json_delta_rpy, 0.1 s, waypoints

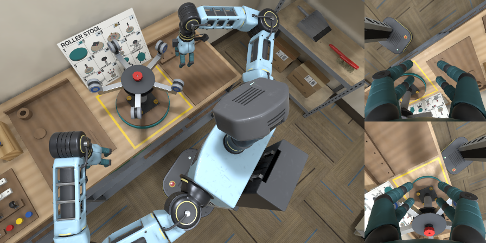R 398 -269 1126, 0 0 -100, -75 66 -1, 47, tips 18 -31 131, 19 32 131, -19 31 131, -19 -31 131. L 400 270 1126, 0 0 -100, 78 63 0, 45, tips 18 30 131, 19 -31 131, -19 -31 131, -19 31 131. Base. Camera 137 242 1861, 13 -34 -93, -83 -56 9

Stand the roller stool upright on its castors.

{"right": {"position": {"x": 0.9, "y": -0.8, "z": -0.1}, "thumb": {"thumb_x": 0.0, "thumb_y": 0.5, "thumb_z": -0.2}, "index": {"index_x": 0.0, "index_y": -0.1, "index_z": 0.1}, "middle": {"middle_x": 0.0, "middle_y": -0.5, "middle_z": 0.1}, "ring": {"ring_x": 0.0, "ring_y": -0.3, "ring_z": 0.0}}, "left": {"position": {"x": -0.3, "y": -1.0, "z": 0.4}, "rotation": {"roll": 0.0, "pitch": 0.0, "yaw": -0.3}, "thumb": {"thumb_x": 0.1, "thumb_y": 0.2, "thumb_z": 0.1}, "index": {"index_x": 0.0, "index_y": 0.1, "index_z": 0.0}, "middle": {"middle_x": 0.0, "middle_y": 0.3, "middle_z": 0.0}, "ring": {"ring_x": 0.0, "ring_y": 1.0, "ring_z": 0.3}}, "base": {"forward": 13.0, "left": 18.7, "turn_left": -6.3}}
